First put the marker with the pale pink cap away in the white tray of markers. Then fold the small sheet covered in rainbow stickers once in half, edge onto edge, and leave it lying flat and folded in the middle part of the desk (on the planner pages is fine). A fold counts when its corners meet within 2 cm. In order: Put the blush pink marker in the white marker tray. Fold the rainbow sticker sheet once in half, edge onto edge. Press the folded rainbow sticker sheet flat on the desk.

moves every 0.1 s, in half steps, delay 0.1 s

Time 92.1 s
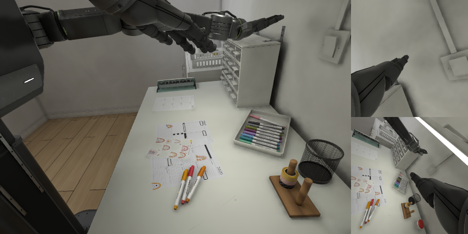C530 R495522319503600504569495572023t547587563i522617586m503629586r485622582l467601574e436480238 L579531414569572498437559450025t547413562i522380581m503371585r485378582l467399575e462500425

R498574543502470499500 L354572492511550521500e418486632
R498580543502468499500 L344578490513554524500e413486618
R498582543502466499500 L340582489512554526500
R498582543502466499500 L338582488512554526500
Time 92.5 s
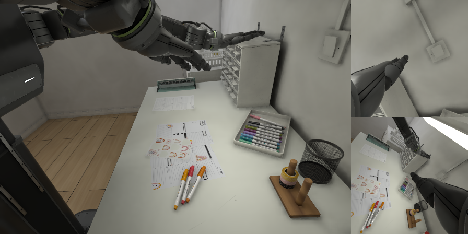C530 R495532325503600505557494582023t547587563i522618584m503629586r485622582l467601574e441485241 L558541413561579488422556470025t547413562i522380581m503371585r485378582l467399574e450497446

R497584545500466500500 L338582488514554526500
R497584545500466498500e540550539 L338582488514556526500
R497582545502466499500e539548543 L338582486514556526500
R497582545502468499500 L338582486512556526500e426504548
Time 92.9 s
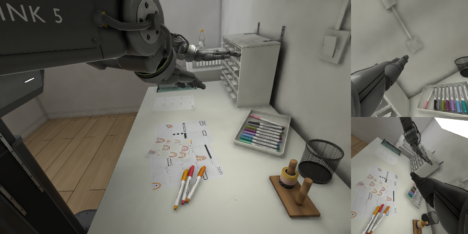C530 R495545332502600506541494591023t547587563i522618584m503629586r485622582l467601574e447493245 L534554411545587480411546498025t547413562i522380581m503371585r485378582l467399574e436498460

R497582545502468499500 L338584486512556526500e430510540
R497582545502468499500 L341584485512554526500e433514537
R497582545502466499500e520544534 L341582485512554526500e444504527
R497582545502466499500e526566552 L341582483512554526500e460492519
